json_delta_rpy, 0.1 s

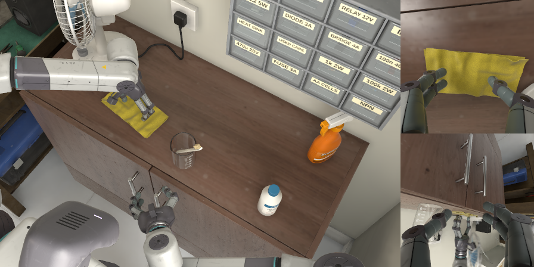R 406 111 826, 57 59 -57, -77 63 -13, 55, tips 0 -37 145, 12 36 146, -12 36 147. L 607 314 832, -1 -2 -100, 13 99 -2, 74, tips 0 46 146, 12 -45 147, -12 -44 146. Camera 118 -215 1950, 41 25 -88, 53 -85 1

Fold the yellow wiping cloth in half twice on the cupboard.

{"left": {"grip": 0.61, "thumb": {"thumb_x": 0.0, "thumb_y": 1.7, "thumb_z": 0.3}, "index": {"index_x": 0.0, "index_y": -1.5, "index_z": 0.0}, "middle": {"middle_x": 0.0, "middle_y": -1.5, "middle_z": 0.0}}}
